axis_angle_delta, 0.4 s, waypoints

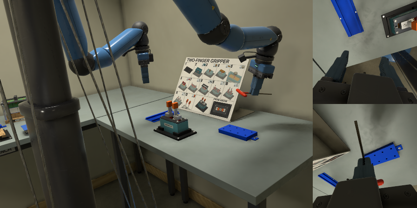R 607 -246 955, -5 26 -96, -55 -82 -19, 3. L 429 195 1021, 0 0 -100, -66 -75 0, 70. Base. Camera -410 -699 1238, 68 68 -27, 68 -72 -10

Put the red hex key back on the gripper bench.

right position: 5.5 -1.4 2.9; rotation: -0.75 -0.22 0.62 19.2; gripper: 0.0
left position: 0.0 0.0 0.0
base: 0.0 0.0 0.0
